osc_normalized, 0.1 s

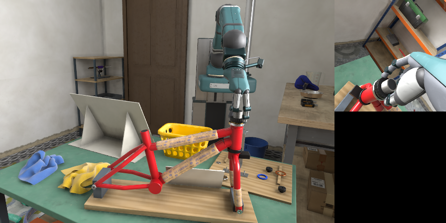R 795 -48 1048, 0 0 -100, 100 -9 0, 15, tips -1 25 125, 31 66 125, 6 45 71. Base. Camera 1470 -211 1234, -97 -6 -26, -6 100 2

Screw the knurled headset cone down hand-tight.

[0.000, 0.000, 0.000, 0.000, 0.000, 0.000, 0.92, 0.021, -0.001, -0.006, -0.010, 0.007, 0.001, 0.000, 0.000, 0.000, 0.000, 0.000, 0.000]
